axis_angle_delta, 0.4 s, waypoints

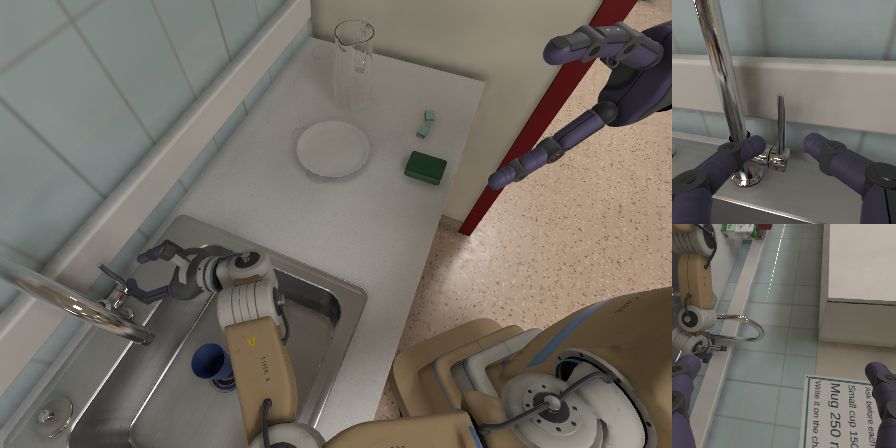R 261 274 1428, 0 99 -16, 0 16 99, 126, tips 0 -74 146, 0 74 147. L 472 746 1058, 48 84 -26, 87 -50 0, 29, tips 0 24 146, 0 -22 146. Camera 124 495 1636, 46 -17 -87, -37 -93 -1

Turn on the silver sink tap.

right position: 0.0 0.0 0.0; thumb: 0.0 0.0 0.0; index: 0.0 0.0 0.0
left position: 2.9 5.6 -0.4; rotation: -0.19 0.10 -0.98 0.4; thumb: 0.0 0.0 0.0; index: 0.0 0.0 0.0
